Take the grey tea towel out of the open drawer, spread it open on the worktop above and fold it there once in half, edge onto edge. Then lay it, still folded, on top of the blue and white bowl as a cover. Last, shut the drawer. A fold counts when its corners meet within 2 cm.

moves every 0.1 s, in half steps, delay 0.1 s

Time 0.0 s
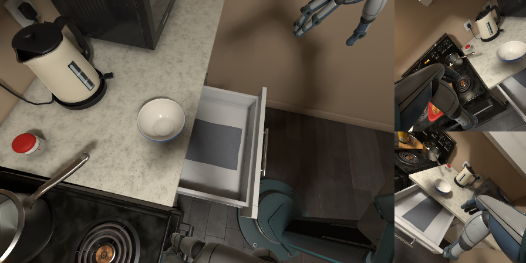C566 R573566339501600500401501516093t515490622i521603619m504605623r487605619l472601598e657577351 L510569240500600500599500484093t515510622i521397619m504395623r487394619l472398598e551582176

hold
R500506500 L500504500
R500518500e500518500 L500518500e500518500
R500534500e500534500 L500534500e500534500
R498546501e500544500 L498546501e500546500
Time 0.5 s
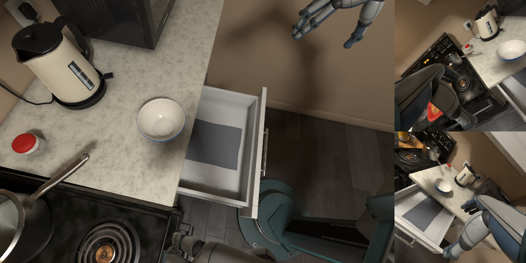C566 R573570339501600500401501516093t515490622i521603619m504605623r487605619l472601598e657582351 L510573240500600500599500484093t515510622i521397619m504395623r487394619l472398598e551586176

R498554501e501550502 L498554501e501550497
R500550500e501548502 L500550500e499548498
R502540499e500540500 L502538499e500540500
R502536499e500538500 L500538500e500538500
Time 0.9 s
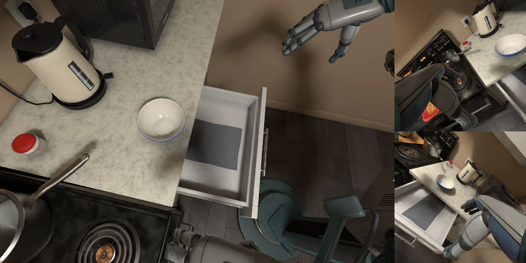C566 R572581339501600500401501516093t515490622i521603619m504605623r487605619l472601598e657592352 L510584240500600500599500484093t515510622i521397619m504395623r487394619l472398598e551596176

R500536500e500536500 L500536500e500538500
R498526501e499528496 L500528500e499528503
Re499514496 Le500514504
hold
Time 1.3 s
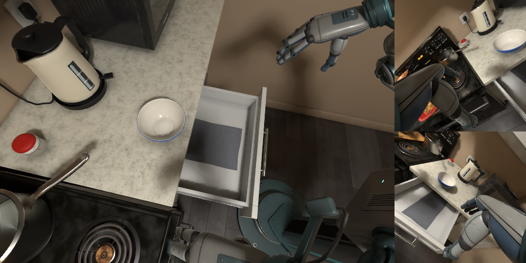C566 R572587339501600500401501516093t515490622i521603619m504605623r487605619l472601598e657597351 L510590240500600500599500484093t515510622i521397619m504395623r487394619l472398598e551602176

hold
R502502499
hold
hold
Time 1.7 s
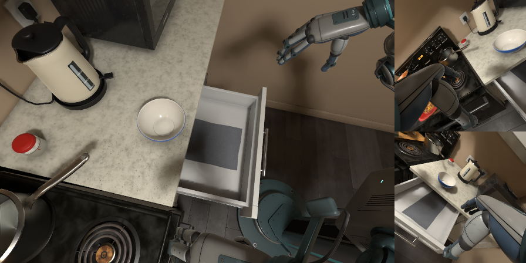C566 R573586339501600500401501516093t515490622i521603619m504605623r487605619l472601598e657598351 L510589240500600500599500484093t515510622i521397619m504395623r487394619l472398598e551602176

R499502503503498501500
R496502506507496501500 L500500500
R491504510514494503500
R487506516523490504500
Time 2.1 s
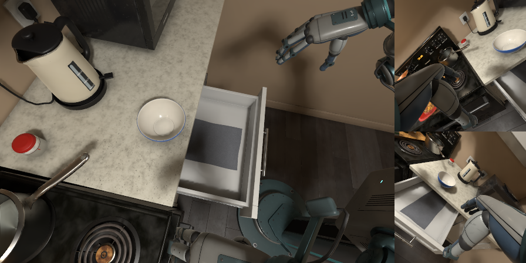C566 R572587340499600505401499513093t515490622i521603619m504605623r487605619l472601598e657598351 L510589240500600500599500484093t515510622i521397619m504395623r487394619l472398598e551602176

R484506524529486503500e496508500
R479506528536482505500e491512499
R476506531545480504500e498510501
R473502535555478504500e498510501
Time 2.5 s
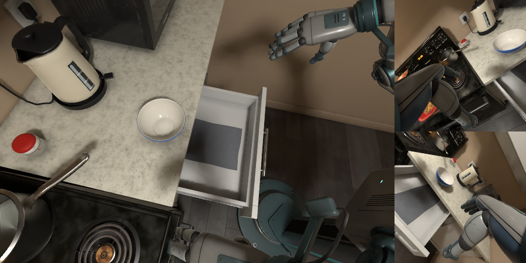C566 R568588346495596527400494501093t515490622i521603619m504605623r487605619l472602598e656599351 L510589240500600500599500484093t515510622i521397619m504395623r487394619l472398598e551602176

R472496537564474503500e496514501
R469492536569472500500e496516501
R467486535577470497500e496516501
R465476531584470495500e496518501
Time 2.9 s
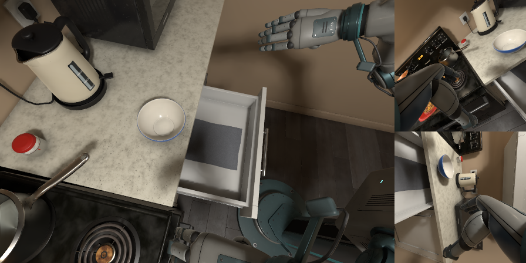C566 R561586356484572568402499479093t515490622i521603619m504605623r487605619l472602598e655602351 L510589240500600500599500484093t515510622i521397619m504395623r487394619l472398598e551602176

R464466523591468492500e496520501
R464460512601468490500e499522503
R463452500609472487500e498520501
R465444484613474485500e496518500
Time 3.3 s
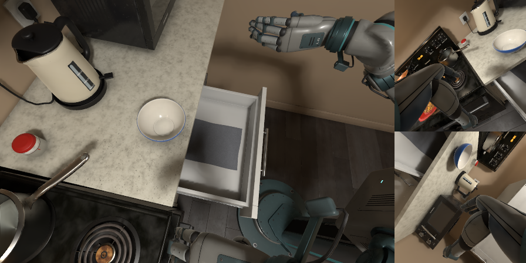C566 R551574361465503594412533466093t515490622i521603619m504605623r487605619l472602598e654607352 L510589240500600500599500484093t515510622i521397619m504395623r487394619l472398598e551602176

R466438462620476482500e498520501
R468442446624478483500e501520502
R464454437624480483500e506518504
R464470441616482484500e511512506
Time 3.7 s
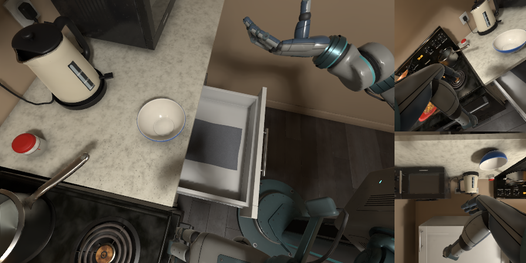C566 R543559349447436555423563498093t515490622i521603619m504605623r487605619l472602598e654610352 L510589240500600500599500484093t515510622i521397619m504395623r487394619l472398598e551602176

R465488456600482486500e516508509
R467502470588482489500e519502510
R471514477580482490500e523496510
R478522478576480491500e523494510
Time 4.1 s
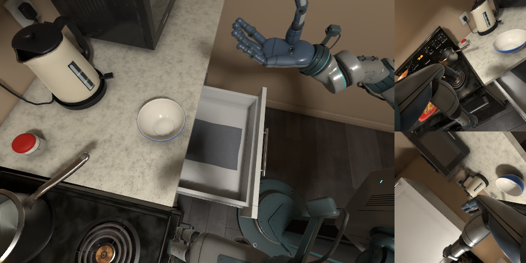C566 R535558338436423496426559532093t515490622i521603619m504605623r487605619l472602598e658611354 L510589240500600500599500484093t515510622i521397619m504395623r487394619l472398598e551602176

R489526483574480496500e523496510
R498528484571480500500e521496509
R503536481571480504500
R510536477574478507500
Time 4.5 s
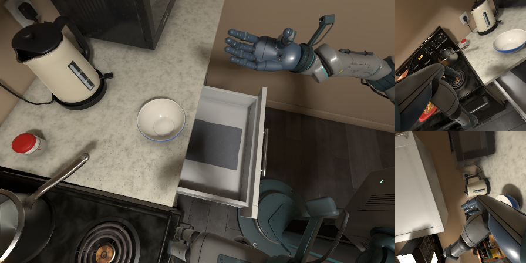C566 R534565331440440447421536548093t515490622i521603619m504605623r487605619l472602598e662610355 L510589240500600500599500484093t515510622i521397619m504395623r487394619l472398598e551602176

R513540467579478509500
R514544454586478515500e504472499
R514552443595476518500e493462494
R515560440601474520500e489450489
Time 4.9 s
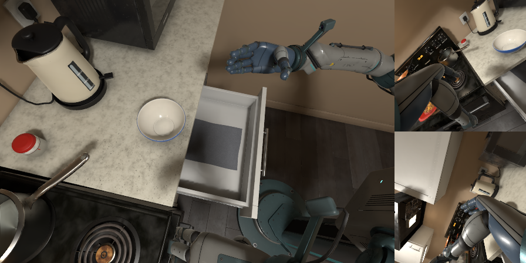C566 R537577320457482412411496545093t515490622i521603619m504605623r487605619l472602598e664605355 L510589240500600500599500484093t515510622i521397619m504395623r487394619l472398598e551602176

R517572450602472518500e488446486
R522576470600468518500e489446483
R527578487597466515500e488448481
R533574506591466513500e490450480
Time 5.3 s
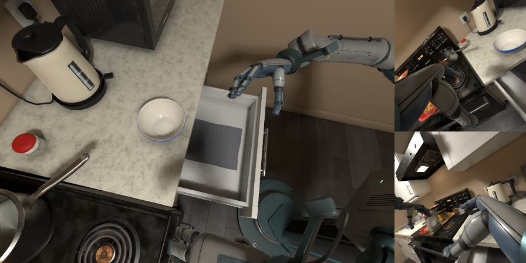C566 R541593312474538412407464512093t515490622i521603619m504605623r487605619l472602598e662596353 L510589240500600500599500484093t515510622i521397619m504395623r487394619l472398598e551602176

R537568522584466512500e494454481
R537558535575466509500e494456481
R537550543569466505500e494460479
R537540550561468502500e494464481
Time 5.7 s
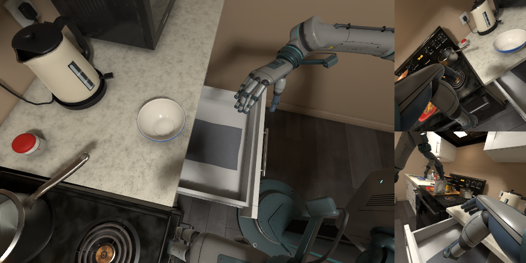C566 R551610320489586450415466461093t515490622i521603619m504605623r487605619l472602598e660584348 L510589240500600500599500484093t515510622i521397619m504395623r487394619l472398598e551602176

R536532552556470499500e497468482
R535522551549474498500e498472484
R533514549540476497500e498476484
R529508545533478497500e499480486
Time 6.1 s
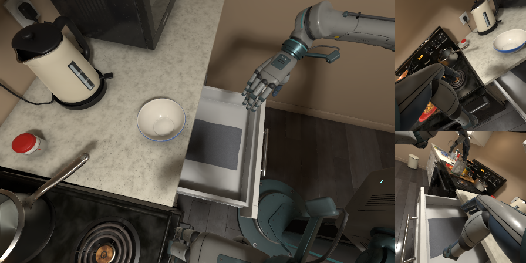C566 R559616333496598483426486434093t515490622i521603619m504605623r487605619l472602598e660578344 L510589240500600500599500484093t515510622i521397619m504395623r487394619l472398598e551602176

R523504536526484496500e498484490
R517502528522488496500e498486490
R513502521516492496500
R507500512508496499500
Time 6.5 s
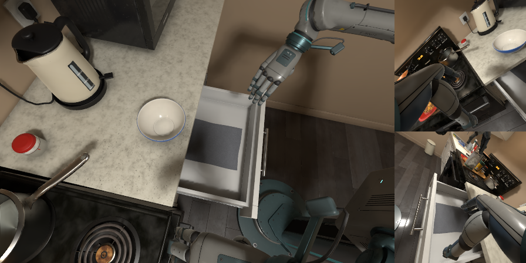C566 R563617340500600499433499426093t515490622i521603619m504605623r487605619l472602598e660576343 L510589240500600500599500484093t515510622i521397619m504395623r487394619l472398598e551602176

hold
hold
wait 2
L497502499496502501500
L493504499491508506500
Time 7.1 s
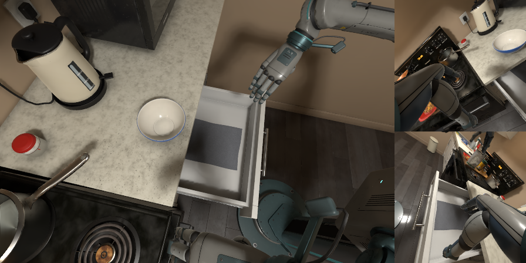C566 R564617341500600500433500426093t515490622i521603619m504605623r487605619l472602598e660575343 L510589240500600499599500483093t515510622i521397619m504395623r487394619l472398598e551602176

L487504499488512507500
L480506497482516509500
L474508495475522514500
L471510497468528517500
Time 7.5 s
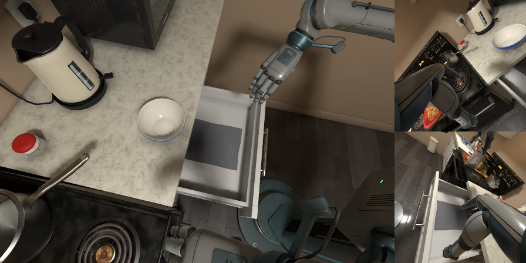C566 R564617341500600500433500426093t515490622i521603619m504605623r487605619l472602598e660575343 L507590239494599490597503475093t515510622i521397619m504395623r487394619l472398598e551602176

L464508497462532519500
L461508498457538521500
L455508501449542523500
L452506504445544524500
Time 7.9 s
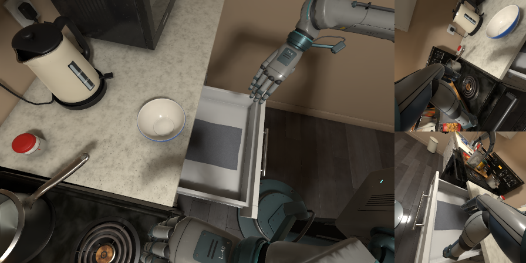C566 R564617341500600500433500426093t515490622i521603619m504605623r487605619l472602598e660575343 L497592237472589464585505447093t515510622i521397619m504395623r487394619l472398598e551603177

L447502508440548528500
L448502514434552529500
L446498521428554531500
L446496532423558533500
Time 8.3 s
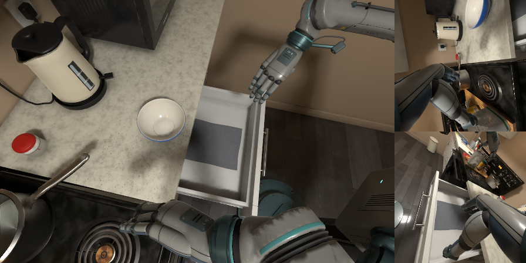C566 R564617341500600500433500426093t515490622i521603619m504605623r487605619l472602598e660575343 L485591239439556444560487421093t515510622i521397619m504395623r487394619l472398598e550604178

L448496542417560535500
L453496555414560539500
L460498568413562541500
L471502583410564544500
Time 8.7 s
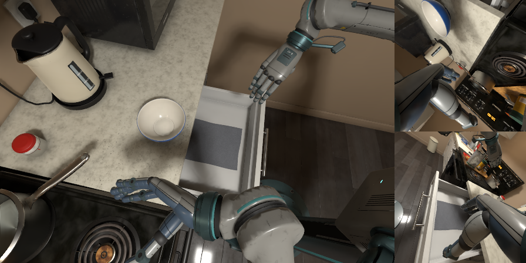C566 R564617341500600500433500426093t515490622i521603619m504605623r487605619l472602598e660575343 L474588248411509456535452419093t515510622i521397619m504395623r487394619l472398598e549605178

L485508592410564549500
L500512601408564556500
L507488594414556571500
L517436581427544592500
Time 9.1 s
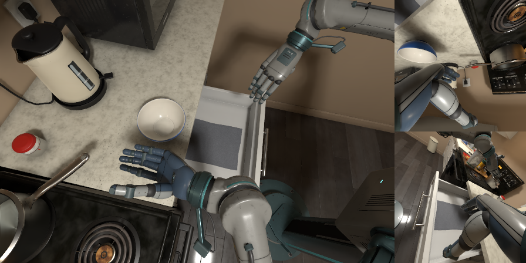C566 R564617341500600500433500426093t515490622i521603619m504605623r487605619l472602598e660575343 L470587273412457521531415458093t515510622i521397619m504395623r487394619l472398598e549607179

L534406575436538605500
R502500499 L557412574442534607500
L577438579439532606500e494504507
L590464580437530607500e493506509
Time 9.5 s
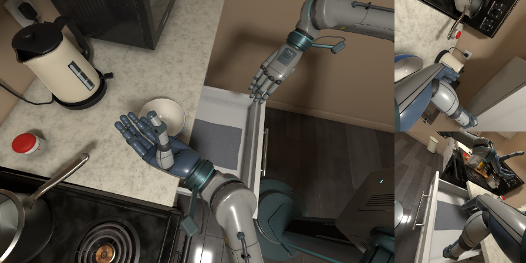C566 R564617340500600500433500426093t515490622i521603619m504605623r487605619l472602598e661575343 L482569292472432568581445479093t515510622i521396619m504395623r487394619l472398598e548606180

L598478577446532597500e492500512
L602486573451534586500
L599506566452532579500
L587528556451528576500
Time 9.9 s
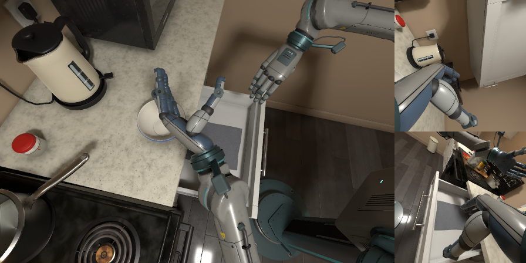C566 R564617341500600500433500426093t515490622i521603619m504605623r487605619l472602598e661575343 L506567310529467590595500469093t515510622i521396619m504395623r487394619l472398598e546605184

L568548546446524571500e490488523
L548558535445520567500e490492523
L527570524445514563500e490494523
L510572515448510558500e490496523
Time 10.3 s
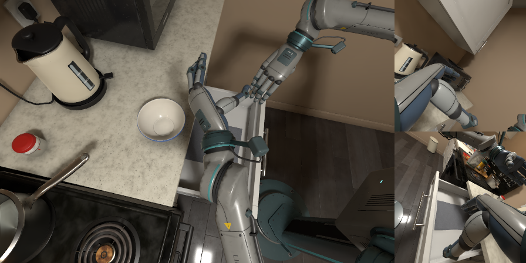C566 R564617341500600500433500426093t515490622i521603619m504605623r487605619l472602598e661575343 L519581319547525585580530447093t515510622i521396619m504395623r487394619l472398598e544603189

L493570505451504554500e491498521
L479566496451500550500e492496523
L470560488454498546500e493498520
L462550485458496540500e493498520
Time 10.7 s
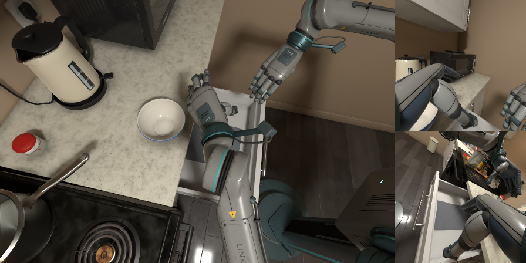C566 R564617341500600500433500426093t515490622i521603619m504605623r487605619l472602598e661576343 L516598318530570565565535433093t515510622i521396619m504395623r487394619l472398598e542603193

L458542480461494537500e493498520
L457534478464492534500e494500517
L458526476469492530500e494502517
L461520477471492524500e495502515
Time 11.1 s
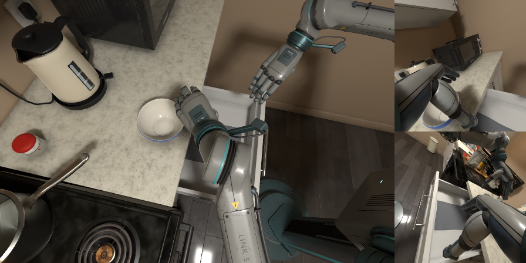C566 R564617341500600500433500426093t515490622i521603619m504605623r487605619l472602598e661575343 L506607313506590543559532426093t515510622i521397619m504395623r487394619l472398598e541603197

L463516478474490521500e495500515
L468510480480492519500e496500512
L476506482484494515500e497506508
L481504486487494511500
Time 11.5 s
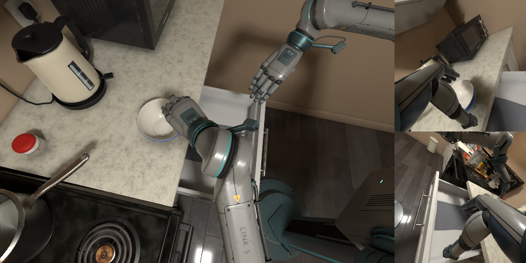C566 R564617341500600500433500426093t515490622i521603619m504605623r487605619l472602598e661575343 L497610307489596526559527424093t515510622i521396619m504395623r487394619l472398598e540604199

L487504490490496508500
L494502496
hold
hold
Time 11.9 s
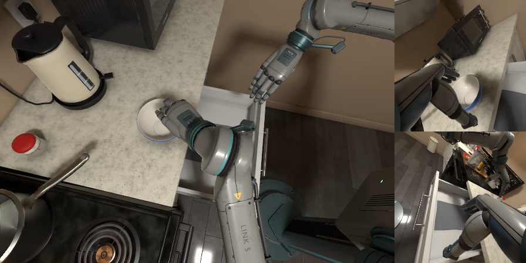C566 R564617341500600500433500426093t515490622i521603619m504605623r487605619l472602598e661575343 L495611305484597520560526424093t515510622i521396619m504395623r487394619l472398598e540604200

Rt500502500i500498501m500498500r500498500l500499501 L500502504500492500500t500498500i500502501m500502500r500502500l500502501
Rt500512500i500489503m500488500r500488500l500492504 L500506511500482500500t500495500i500504501m500505500r500505500l500503502
Rm500488500r500488500l500492504 L500510517500474500500t500495500i500504501m500505500r500505500
Rt500511500i500490503m500489500r500490499l501492504 L500514522500468500500t500495500m500505500r500505500
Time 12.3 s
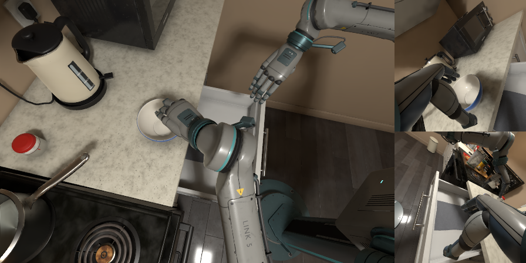C566 R564617341500600500433500426085t515497622i521597621m504598623r488598620l472597601e661575343 L495612307482597519567526430092t515506622i521400620m504398623r488398620l472401600e539603202

Rt500512500i500492502m500488500r500490500l501493503 L501514523500464500500t500495500m500505500r500505500l500503501
Rt500511500i500483501m500488500r500488500l500492503 L501514523498464501500t500495500m500505500r500505500l500503502
Rt500509500i500487500m500488500r500488500l500490503 L499512524498464501500t500495500i500504501m500505500r500504500l500502501
Rt500506500i500491500m500488500r500489500l500489503 L499512524500464500500t500495500i500516503m500505500r500504500l500499500e497490553
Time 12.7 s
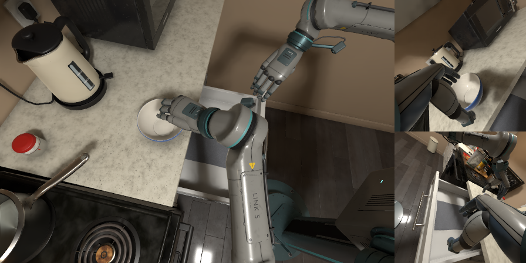C566 R564617341500600500433500426056t515511622i521581623m504583623r488583620l472587605e661575343 L494615311478597513582526450083t515500622i521401620m504404623r488405620l472404601e538599211

Rt500505500i500492500m500488500r500488500l501489502 L499514524500464500500t500496500i500518503m500505500r500504500l500503501e499492552
Rt500505500i500495500m500494500r500495500l500490501 L499514524499464498500t500497500i500513501m500505500r500504500e501490558
Rt500507500i500494500m500496500r500495500l500495501 L499512524500464500500t500497500m500505500r500504500l500502501
Rt500508500l500497500 L501514523500464500500t500497500i500503500m500505500r500504500l500499500
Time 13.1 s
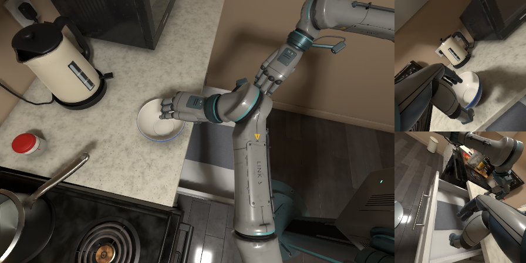C566 R564617341500600500433500426038t515518622i521572623m504571623r488572620l472573608e661575343 L494617316476597507593525474065t515496622i521419623m504411623r488409620l472407602e539597223

Rt500501499i500496499m500498499 L499514524498462501500t500497500i500506500m500505500r500504500l500499500
Rt501511497i500493499m500496499 L498514522498464501500t500497500m500505500r500504500l500503501
Rt500503500i500501500m499500500 L498514518500474500500t500496500i500505500m500505500r500504500
Rm500501501 L498516512500482500500t500496500i500505500m500505500r500505500
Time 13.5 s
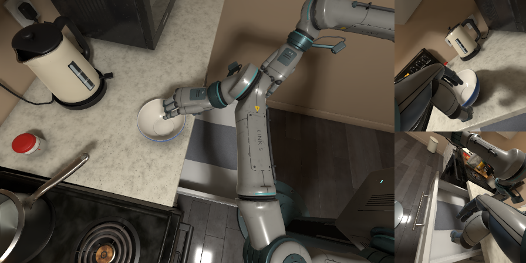C566 R564617341500600500433500426025t516527621i521565622m504567622r488569620l472571608e661575343 L494620321474597500597526500055t515491622i521425623m504417623r488415620l472408603e542595236

L497520503500490500500t500496500i500505500m500505500r500505500l500499500
Ri500501500 L497524499t500496500i500505500m500505500r500505500l500499500e496514501
L497524499t500496500i500505500m500505500r500505500
L497522499t500496500i500505500m500505500r500505500l500503501
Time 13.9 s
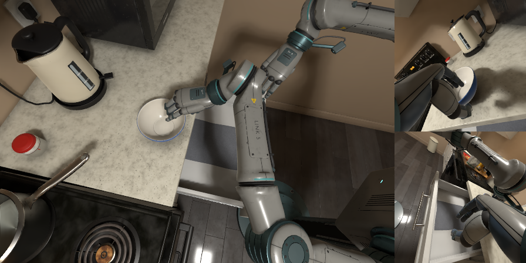C566 R564617341500600500433500426028t515526622i521569623m504569623r488569620l472571608e661575343 L493625322474597498596526506044t515487622i521431623m504424623r488421620l472408603e542597238

L497514499t500496500i500505500m500505500r500505500l500504501
L497508499t499496500i500505499m500505500r500505500l500503501
Lt499497500i500505499m500505500r500506500l501500500
Lt500496500m500505500r500506500l500499500
